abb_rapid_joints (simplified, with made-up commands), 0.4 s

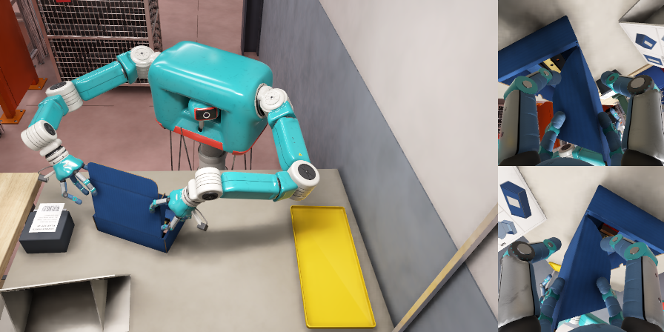R joints 73 41 -49 71 104 -79 -127, 567 -111 170, 0 62 -79, -97 18 13, 66, tips 0 -40 123, 40 0 123, 0 39 123, -40 0 123. L joints 66 52 -45 93 -83 72 79, 531 142 172, 15 -60 -79, 88 44 -17, 66, tips 0 40 123, 40 0 123, 0 -40 123, -41 0 123. Torso joints 442. Base. Camera 1076 605 1061, -67 -26 -70, -43 90 7
T_ROB_R: MoveAbsJ [73.5,41.4,-48.5,71.3,104.5,-78.8,-126.5], v10, fine, tool0;
T_ROB_R: g_MoveTo 66.0;
T_ROB_R: Set_thumb [0.0,-39.9,122.9];
T_ROB_R: Set_index [39.7,0.0,123.2];
T_ROB_R: Set_middle [0.0,39.4,123.2];
T_ROB_R: Set_ring [-39.8,0.0,122.9];
T_ROB_L: MoveAbsJ [65.6,52.2,-44.5,93.1,-82.6,72.5,79.1], v10, fine, tool0;
T_ROB_L: g_MoveTo 66.4;
T_ROB_L: Set_thumb [0.0,40.3,122.8];
T_ROB_L: Set_index [40.2,0.0,123.3];
T_ROB_L: Set_middle [0.0,-39.6,122.8];
T_ROB_L: Set_ring [-40.9,0.0,123.0];
Set_torso [442.0];
Set_base [0.0,0.0,0.0];

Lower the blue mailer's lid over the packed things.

T_ROB_R: MoveAbsJ [63.0,49.0,-46.9,92.7,93.2,-62.9,-125.1], v300, fine, tool0;
T_ROB_R: g_MoveTo 67.8;
T_ROB_R: Set_thumb [0.0,-39.5,122.9];
T_ROB_R: Set_index [39.6,0.0,123.3];
T_ROB_R: Set_middle [0.0,41.3,123.6];
T_ROB_R: Set_ring [-40.0,0.0,122.9];
T_ROB_L: MoveAbsJ [58.3,57.6,-46.4,111.7,-102.2,59.8,85.9], v200, fine, tool0;
T_ROB_L: g_MoveTo 68.5;
T_ROB_L: Set_thumb [0.0,40.4,122.8];
T_ROB_L: Set_index [40.6,0.0,123.3];
T_ROB_L: Set_middle [0.0,-41.1,122.9];
T_ROB_L: Set_ring [-40.6,0.0,123.1];
